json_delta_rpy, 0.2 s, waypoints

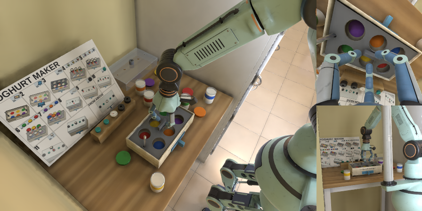R 429 177 931, 0 1 -100, 0 100 1, 34, tips 0 -29 145, 20 12 146, -20 12 146. Base. Camera 221 545 1527, 34 -53 -78, -81 -59 4

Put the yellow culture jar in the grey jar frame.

{"arm": {"position": {"x": -21.3, "y": 18.2, "z": 19.2}, "rotation": {"roll": 0.0, "pitch": 0.1, "yaw": 0.1}, "grip": 0.31, "thumb": {"thumb_x": 0.0, "thumb_y": -0.8, "thumb_z": 1.0}, "index": {"index_x": 6.2, "index_y": 3.8, "index_z": 0.5}, "middle": {"middle_x": -6.4, "middle_y": 3.0, "middle_z": 0.0}}, "base": {"forward": 0.0, "left": 0.1, "turn_left": 0.0}}
